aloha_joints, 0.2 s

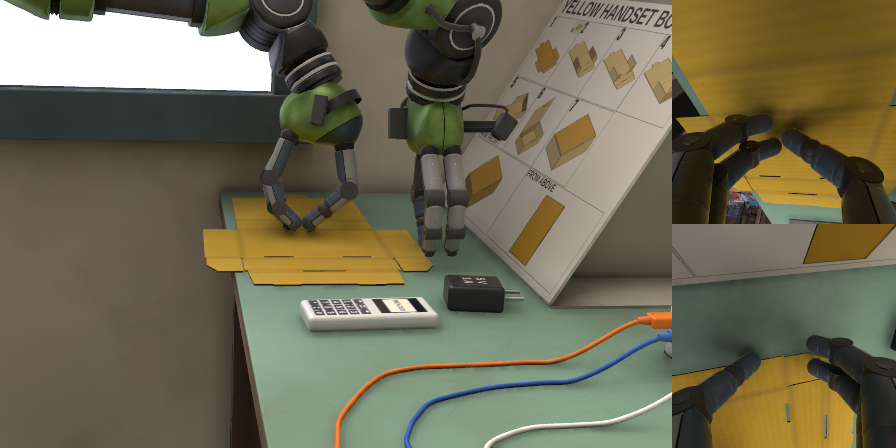R joints -31 31 44 27 -60 111, 552 87 23, 2 -20 -98, -2 -98 20, 40, tips 0 -29 145, 12 28 146, -12 28 146. L joints 6 -8 93 29 -58 156, 430 177 17, -16 -26 -95, 96 -26 -9, 3, tips 0 7 141, 12 -18 143, -12 -9 144. Torso joints 743. Base. Camera 281 -893 293, 16 95 -25, 99 -16 4
[0.100, -0.146, 1.615, 0.505, -1.008, 2.727, 0.02, 0.000, 0.007, 0.141, 0.012, -0.018, 0.143, -0.012, -0.009, 0.144, -0.544, 0.540, 0.760, 0.475, -1.051, 1.937, 0.32, 0.000, -0.029, 0.145, 0.012, 0.028, 0.146, -0.012, 0.028, 0.146, 0.743, 0.000, 0.000, 0.000]

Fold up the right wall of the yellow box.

[0.105, -0.144, 1.592, 0.525, -0.988, 2.700, 0.12, 0.000, 0.018, 0.146, 0.012, -0.017, 0.147, -0.012, -0.017, 0.147, -0.544, 0.553, 0.742, 0.477, -1.085, 1.944, 0.31, 0.000, -0.029, 0.146, 0.012, 0.028, 0.147, -0.012, 0.028, 0.147, 0.742, 0.000, 0.000, 0.000]
